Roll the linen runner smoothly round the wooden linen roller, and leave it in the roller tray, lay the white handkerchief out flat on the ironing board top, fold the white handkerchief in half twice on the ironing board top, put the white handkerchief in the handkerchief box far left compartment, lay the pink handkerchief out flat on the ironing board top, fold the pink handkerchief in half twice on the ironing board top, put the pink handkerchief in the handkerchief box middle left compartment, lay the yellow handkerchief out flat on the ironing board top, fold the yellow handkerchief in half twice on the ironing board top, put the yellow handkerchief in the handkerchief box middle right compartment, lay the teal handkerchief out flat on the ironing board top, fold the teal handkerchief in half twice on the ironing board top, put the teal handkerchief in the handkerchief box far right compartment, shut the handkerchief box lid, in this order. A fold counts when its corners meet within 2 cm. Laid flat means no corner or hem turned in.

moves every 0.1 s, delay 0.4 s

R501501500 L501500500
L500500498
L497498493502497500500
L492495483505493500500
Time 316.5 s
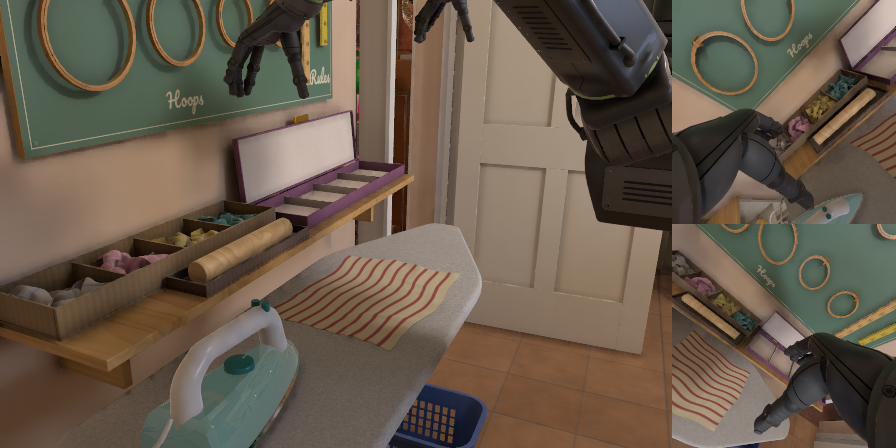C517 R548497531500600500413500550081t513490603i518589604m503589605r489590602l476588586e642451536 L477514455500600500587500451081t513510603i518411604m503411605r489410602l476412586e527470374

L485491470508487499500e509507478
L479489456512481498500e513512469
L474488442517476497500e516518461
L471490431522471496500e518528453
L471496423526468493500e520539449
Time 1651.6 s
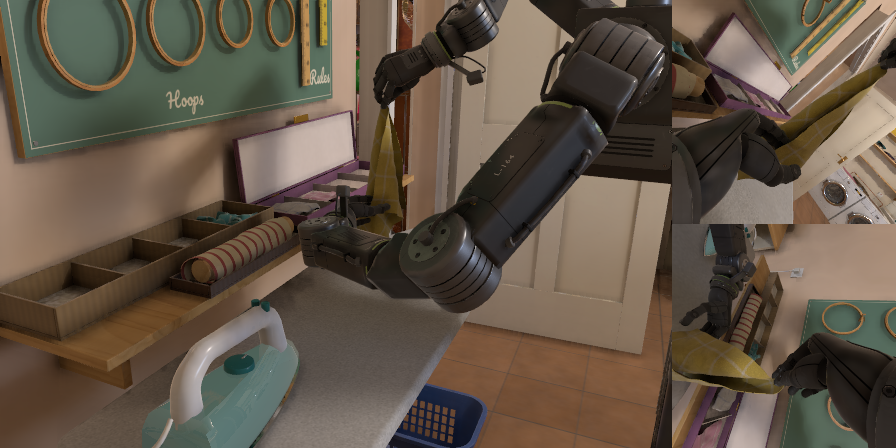C517 R521525524462571560416500446000t512539605i518542605m505540606r490538602l476540592e592461569 L518571514586500550550500414026t513480605i517441605m503441605r489441602l477439591e533561411

L502500500t501492498i500504499m500502499l500504500
Lt500497500i500503500m500503500
Lt500494499i500503500m500502500
Lt499503501i500499501m500500501
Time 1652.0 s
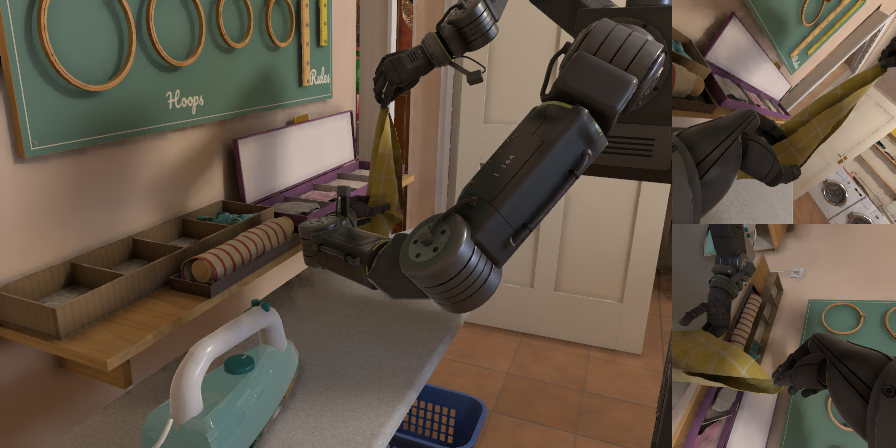C517 R521525524462571560416500446000t512539605i518542605m505540606r490538602l476540592e592461569 L518572514586500550550500414026t513480605i517442605m503442605r489441602l477439592e533561411

Lt500499500i500501500m500501500r500503500l500503500
L502501499t500493498i500505499m500503499r500505500l500505500
Lt500497500i500505500m500504500r500503500l500503500
Lt500499500i500501500m500501500r500502500l500502500
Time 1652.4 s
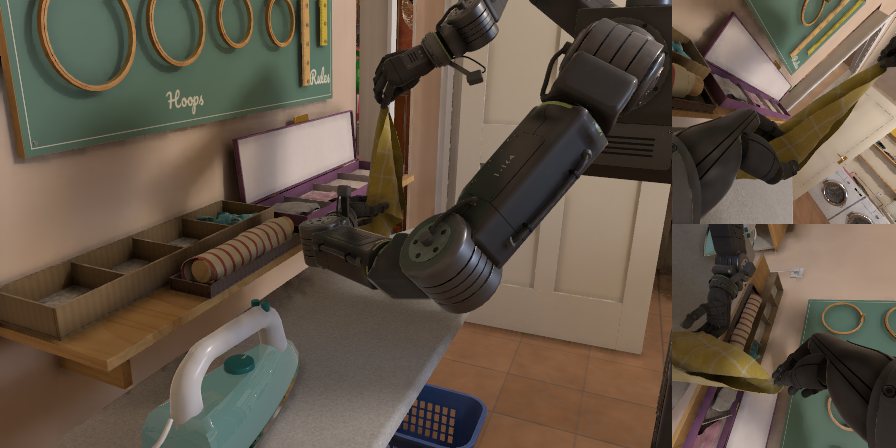C517 R521525524462571560416500446000t512539605i518542605m505540606r490538602l476540592e592461569 L518571514586500550550500414016t513474604i517445605m503445605r489445602l477443592e533561411

L502501500t501494499i500504499m500502500r500503500l500503500
Lt500500501i500501500m500503500r500501500l500501500
Lt500497499i500503499m500502499r500504500l500504500
Lt499503501i500499501m500501500r500499500l500499500
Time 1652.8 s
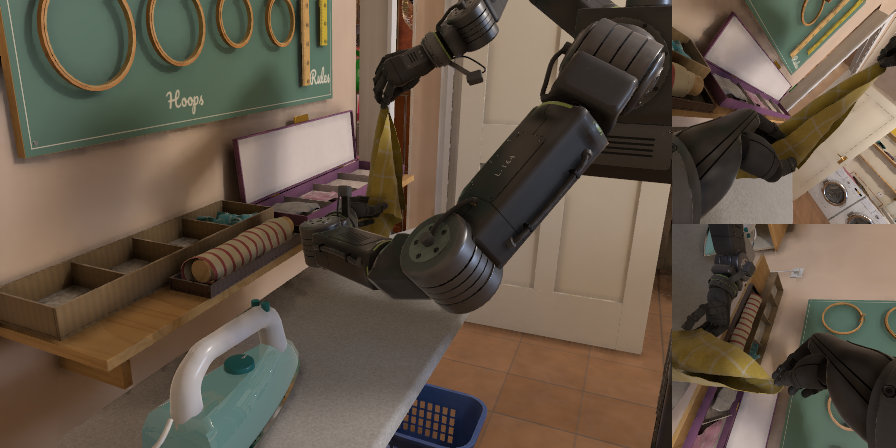C517 R521525524462571560416500446000t512539605i518542605m505540606r490538602l476540592e592461569 L518572514586500550550500414010t513471603i517449605m503447605r489449602l477447592e533561411

Lt500498500i500501500m500501500r500503500l500503500
L501501499t500503501i500499501m500500501r500501500l500501500
Lt500497500i500505500m500504500r500505500l500505500
Lm500505500r500505500l500505500
L501501499t500496500i500506500m500505500r500505500
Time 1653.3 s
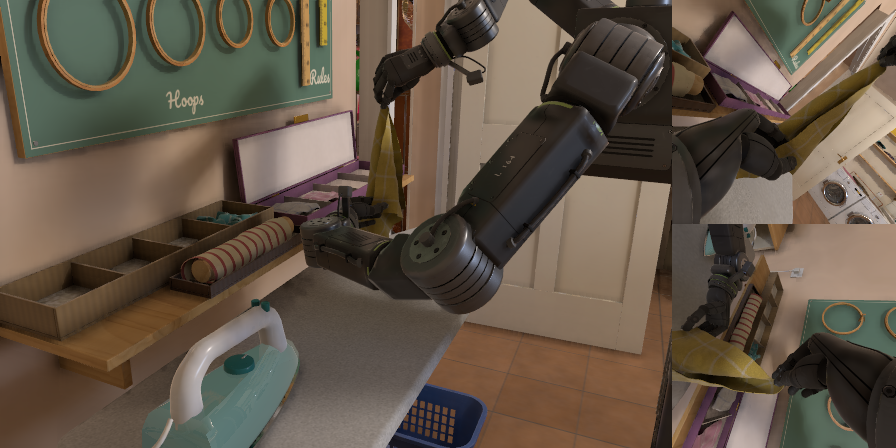C517 R521525524462571560416500446000t512539605i518542605m505540606r490538602l476540592e592461569 L518572514586500550550500414007t513470604i517450605m503450605r489451602l477450592e533561411

Lt500497501i500505500m500505500
Lt500497500i500505499m500505500r500505500l500505500
Lt500495500i500506498m500505500
Lt500494500i500506498m500505500
Lt500493499
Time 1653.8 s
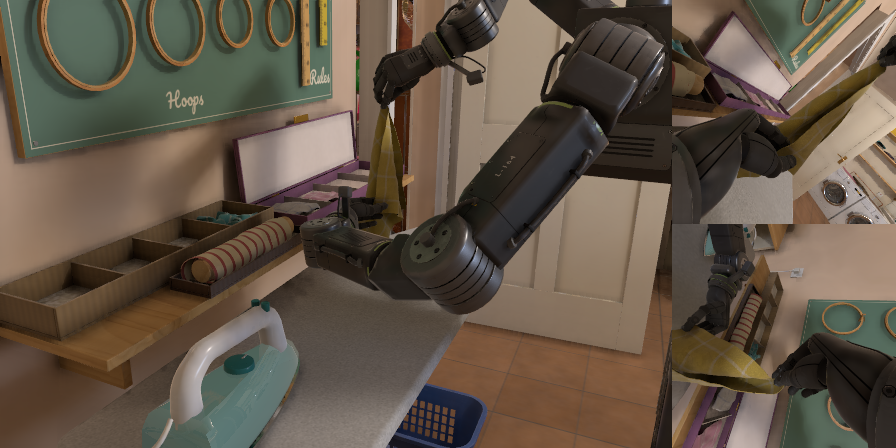C517 R521525524462571560416500446000t512539605i518542605m505540606r490538602l476540592e592461569 L518572513586500550550500414000t513467604i517455606m503454605r489457602l477455592e533561411

Lt501489496m500504498
Lt502479492i498511495m501508496
Lt503472488i498515493m501509495
Lt503473489
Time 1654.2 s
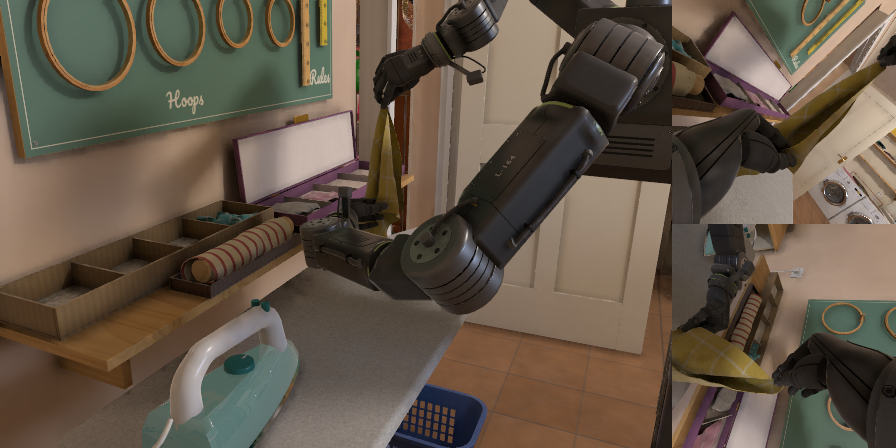C517 R521525524462571560416500446000t512539605i518542605m505540606r490538602l476540592e592461569 L518572513586500550550500414000t512467606i518457606m503458606r489461602l477460592e533561411

hold
hold
hold
hold
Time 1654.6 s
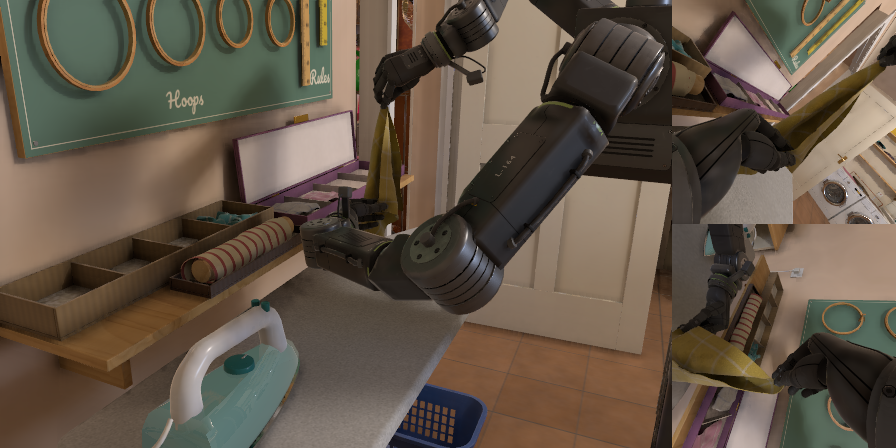C517 R521525524462571560416500446000t512539605i518542605m505540606r490538602l476540592e592461569 L518572513586500550550500414000t512465605i517457606m503460606r489462602l477460592e533561411

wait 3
R503503502498503500500 L500499497498498504500
R504505505496505500500 L498498495495496508500
R504507508494507500500 L496496493493494511500
R504507509493508500500 L495495492492494512500
R503508510492509500500 L495495492492494513500
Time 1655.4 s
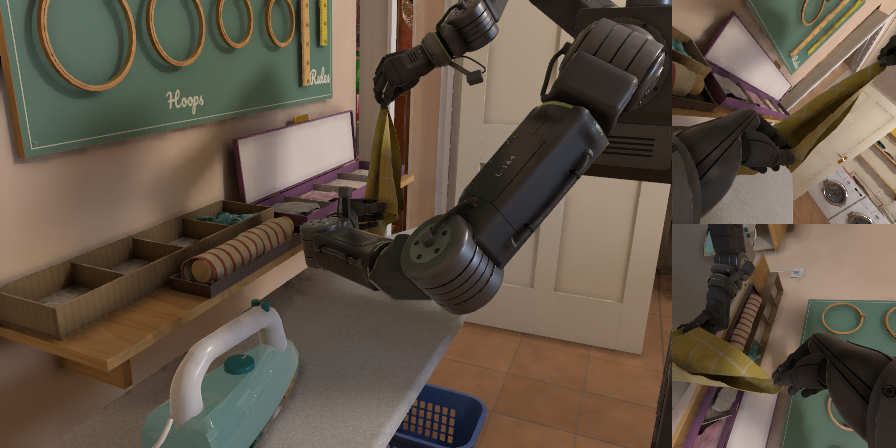C517 R521525524462571560416500446000t512539605i518542605m505540606r490538602l476540592e592461569 L518572513586500550550500414000t512464605i517456606m502461606r489462602l477460592e533561411

R503509510492509500500 L495496492492494513500
R503510510492509500500 L495496492492494513500
R504510510492509500500 L496495492492494513500
R504509510492509500500 L496494492492493513500
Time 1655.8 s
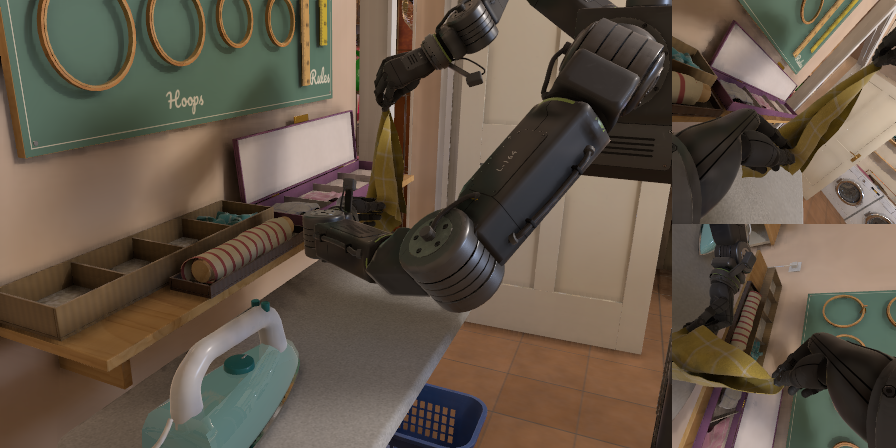C517 R521527526466574558413498452000t512539605i518542605m505540606r490538602l476540592e592462571 L517571512583511554555500416000t512464605i517456606m502461605r489462602l477460592e532558406

R503509510492509499500 L497494493492493513500m502506497
R503509510493509499500 L497494494492494513500
R503510510493509500500 L497494495492494513500
R503510511492509500500 L496494496491494513500m501508496
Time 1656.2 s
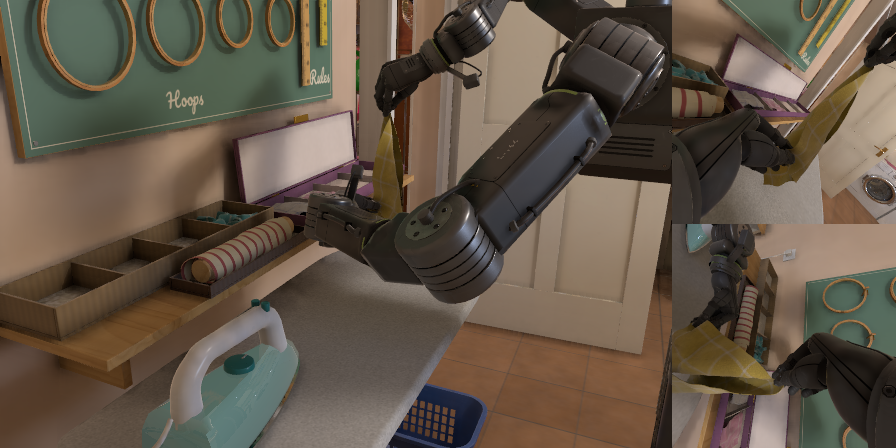C517 R522530529471579555408494460000t513539605i518542605m505540606r490538602l476540592e592465574 L515570510577527558560500420000t512464605i517456606m502462605r489462602l477460592e530552400

R503510511492509501500 L496494497491494512500
R503509511492509501500 L496493497490494512500e487470493
R503509511492510501500e503506507 L497493497490494511500e489471495
R502509511492510501500 L497492497490494511500
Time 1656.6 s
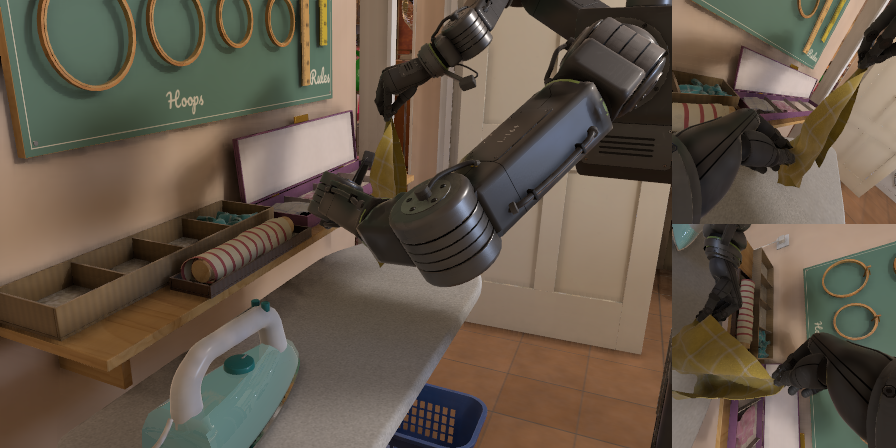C517 R523532532477583551405492470000t513539605i518542605m505540606r490538602l476540592e592468576 L513569508568542560565502424000t512463605i517456606m503460606r489462602l477460592e527545396

R502508510492509500500 L497492497490494511500
R502509510492509501500 L497492497490494512500
R502509510492509501500 L497492498490494512500
R502510511492509501500 L497492499490494512500
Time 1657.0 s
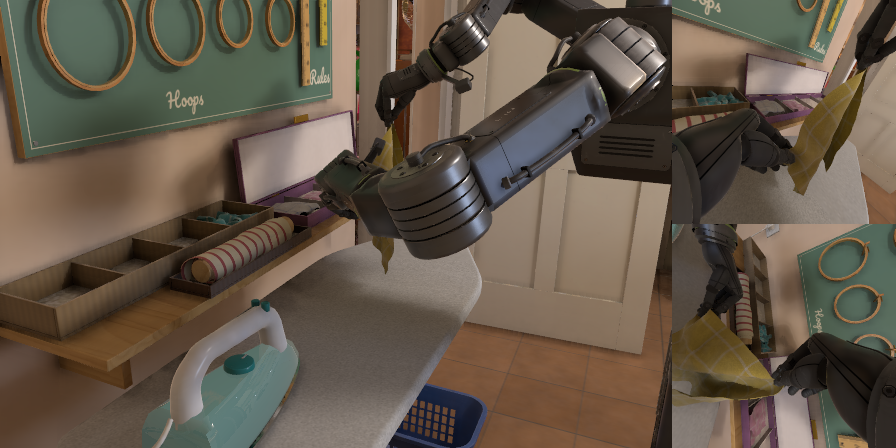C517 R524536535481587545403489480000t513539605i518542605m505540606r490538602l476540592e594471579 L512567507558556559570503428000t512463605i517456606m502462606r489462602l477460592e524536393

R502510511492509500500 L496492499490493511500
R502510510492509500500 L496492499490493511500
R502511509492509500500 L497492499490493511500
R502511509492509501500 L497492500490494512500
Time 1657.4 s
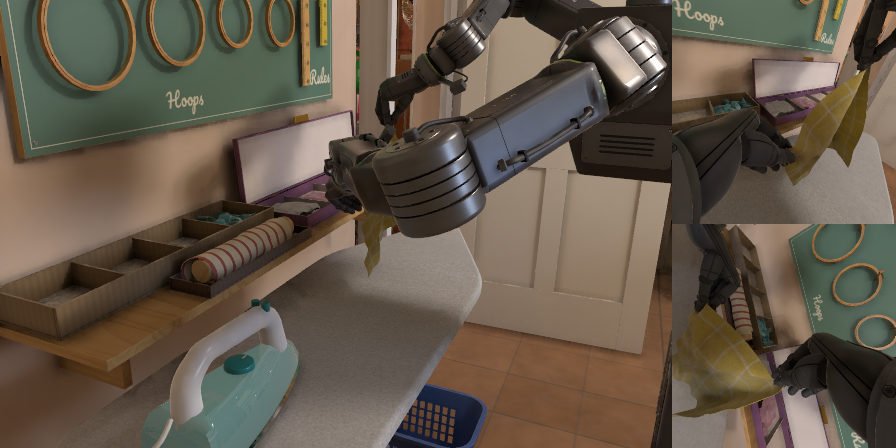C517 R524538538484591539401487491000t513539605i518542605m505541606r490538602l476540592e594473582 L510565506547569555573504432000t513463605i517456606m502462606r489462602l477460592e522531393

R502511509492509501500i498485493 L497492501490494512500
R502511508492509502500 L497492502489494512500
R501511508491510502500 L497492503489493511500
R501511508491510502500 L497491503488493511500
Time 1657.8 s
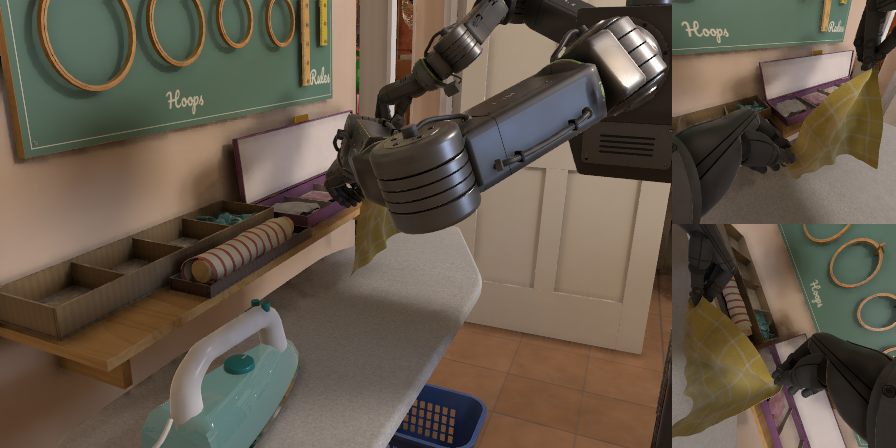C517 R524541541488594533401487501000t512539605i518543606m505541607r490538602l476540592e596476584 L509563505535579550577506437000t513463605i517456606m502462605r489462602l477460592e521531394

R500512508491510503500 L497491504487493511500
R500513509491510503500 L498490504487493511500
R500515509491510503500 L498490504486493511500
R499514509490511503500e503512505 L498490504486493511500e484491529
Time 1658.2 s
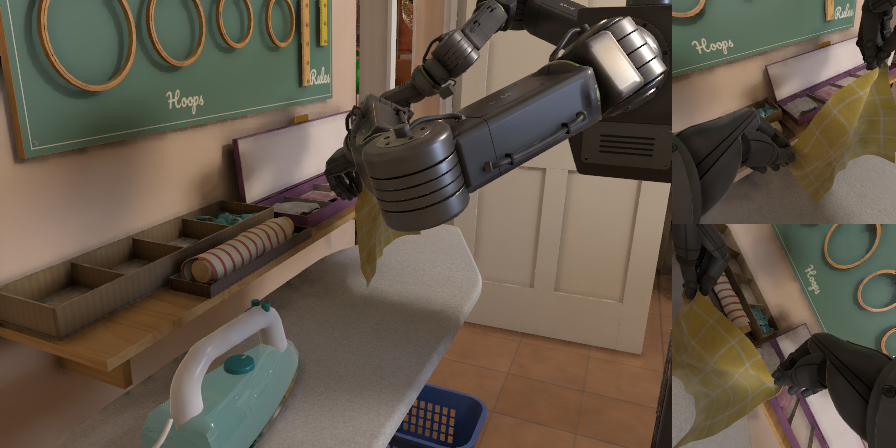C517 R524545544489596524402486513000t512539605i518543606m505541607r490538602l476540592e597481587 L507561506520589542581509442000t514463605i517456606m503463605r489462602l477460592e519531399

R499514508490511503500 L497490505486493511500e482481530
R499514507490511503500 L497490505487494511500e480462530
R499515507491510503500 L497491505487494510500e479445529
R500512505 L497494502490495508500e484449521
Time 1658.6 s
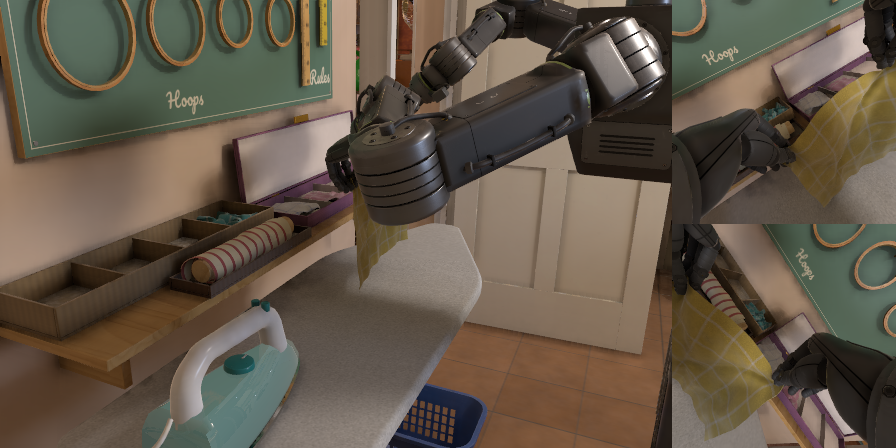C517 R524548546489598517404485524000t512539605i518542605m505542607r490538602l476540592e598484589 L505558507509594532584511446000t514462605i517456606m503463605r489462602l477460592e516532405

hold
Lm501503498
hold
hold
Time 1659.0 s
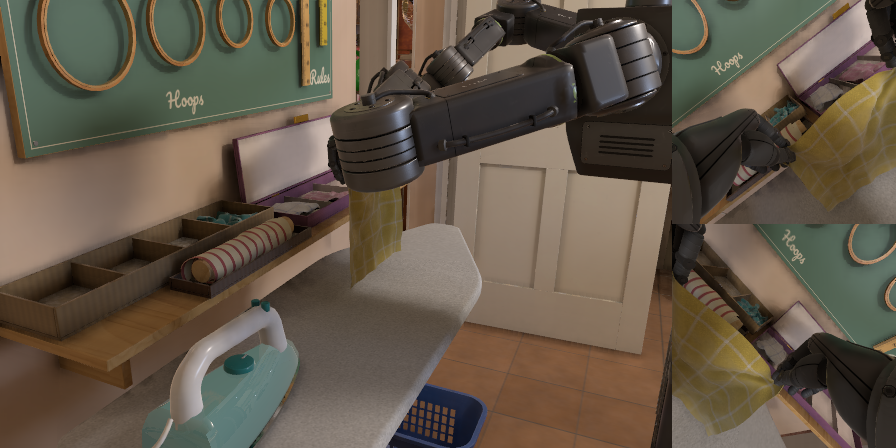C517 R523552548487599508408485536000t512540604i518542605m505542607r490538602l476540592e599488590 L504555508496598518586513450000t514462605i517456606m503464604r489462602l477460592e510523414

hold
hold
R501501500
hold
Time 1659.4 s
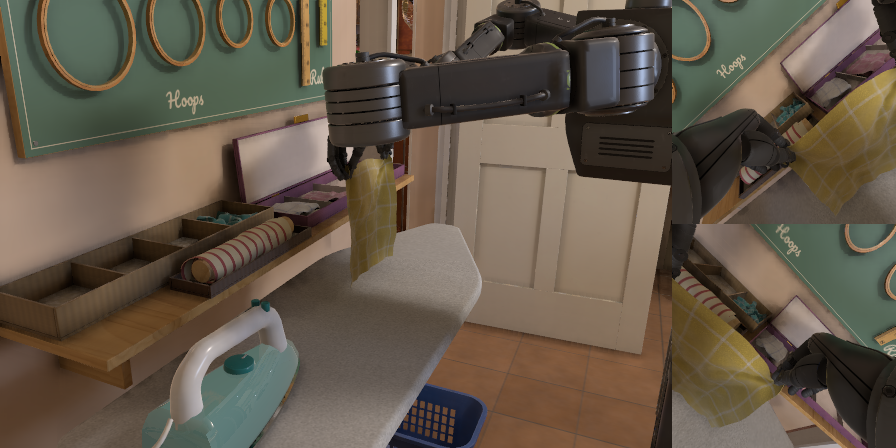C517 R523554549487599506409485540000t512540604i518542605m505542607r490538602l476540592e599490591 L503554508491599513587514452000t514462605i517455606m503465604r489462602l477460592e508515417

hold
hold
hold
hold
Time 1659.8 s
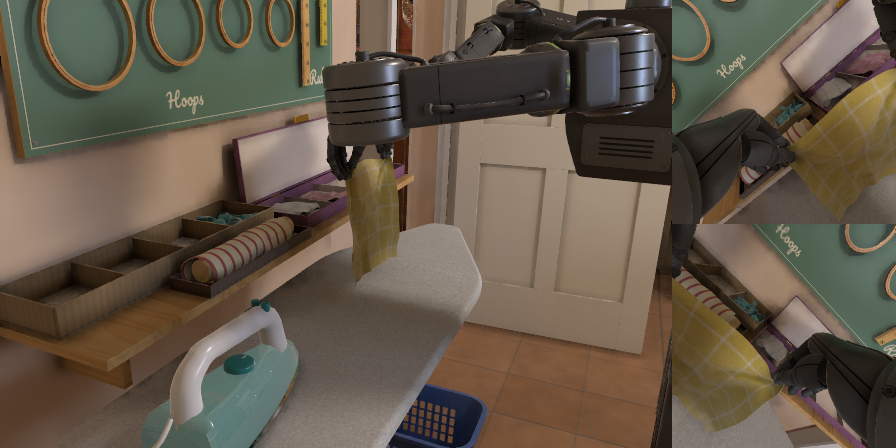C517 R523554549487599506409485540000t512540604i518542605m505542607r490538602l476540592e599490591 L503554508491599513587514452000t514462605i517455606m503464604r489462602l477460592e508514417

hold
hold
hold
hold
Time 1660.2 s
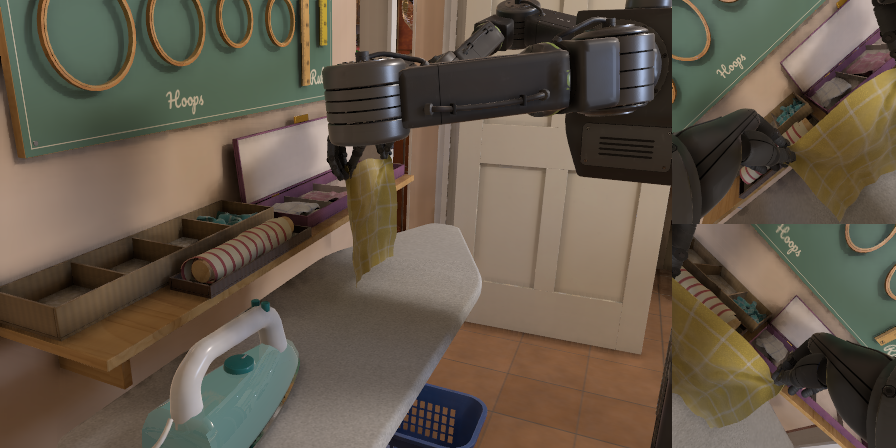C517 R523554549487599506409485540000t512540604i518542605m505542607r490538602l476540592e599490591 L503554508491599513587514452000t514462605i517455606m503465604r489462602l477460592e508514417

R491503501499499502500 L492502499502501501500e501495494
R482506502498497503500 L482505499503503502500e502492490
R476509503497495505500 L475507499504504503500e503493487
R475510503497494506500 L473509500504505504500
R477511502497494507500 L475510500504505504500
R480512500497494507500 L478511498504505504500
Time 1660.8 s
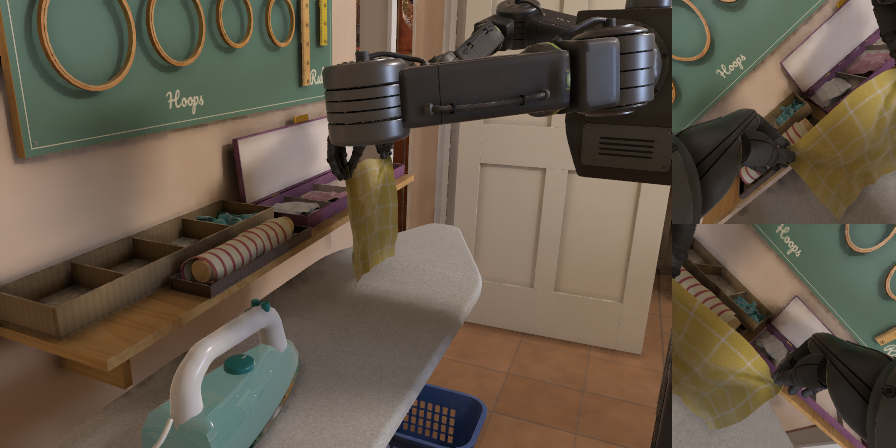C517 R523554549486599506409485539000t512540604i518542605m505542607r490538602l476540592e599490591 L503554508491599513587514452000t514462605i517455606m503465604r489462602l477460592e508514417

R484513496497494507500 L482511496504504503500
R488514494497494507500 L485512493504504503500
R491515491 L489513491504503503500
R493516490499497504500 L492515490503502503500
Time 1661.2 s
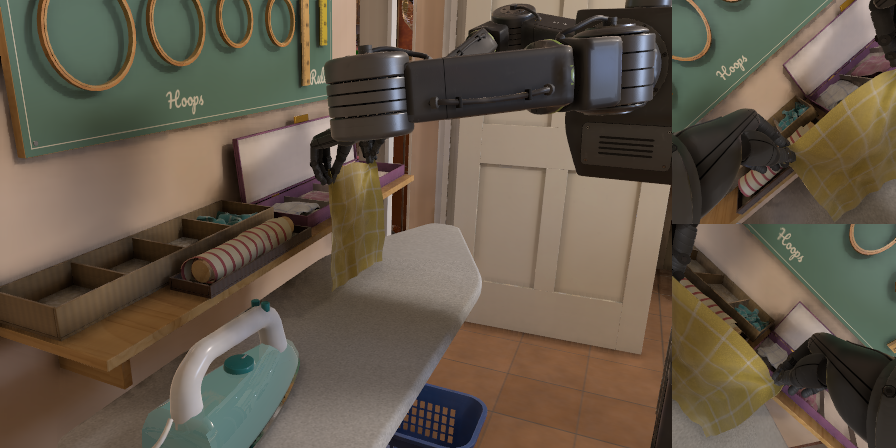C517 R515557550481598502408482535000t512540604i518542605m505542607r490538602l476540592e597493591 L495557508489598517584519449000t514462605i517455606m503465604r489462602l477460592e509513413

R494516489500499503500 L494516489
R495517489500499503500 L496518489502500502500
R496517490500500503500 L497519490
R498519491e491513495 L498519491502500502500
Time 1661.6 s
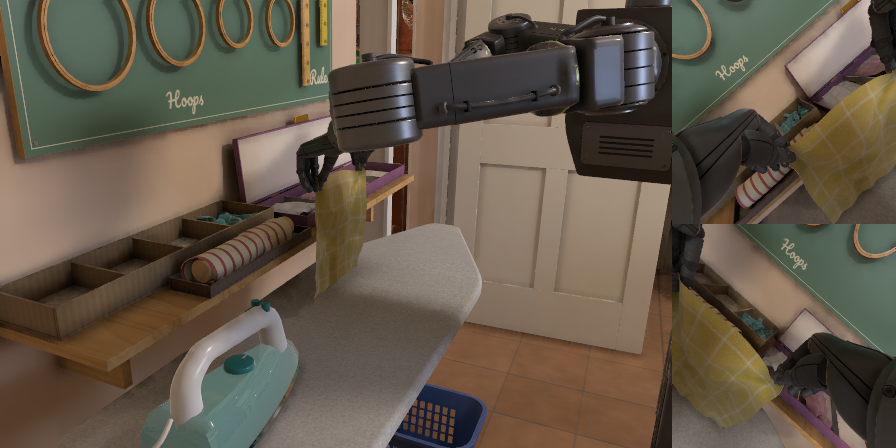C517 R510561549475597498408477530000t512540604i518542605m505542607r490538602l476540592e596499591 L489560507487597522581523446000t514462605i517455606m503465604r489462602l477460592e510515409

R500519492500500502500 L500519492501500502500
R501520493500500502500 L501519493501499502500
R504520492 L504519493
R506520491501500502500 L505519493501499502500
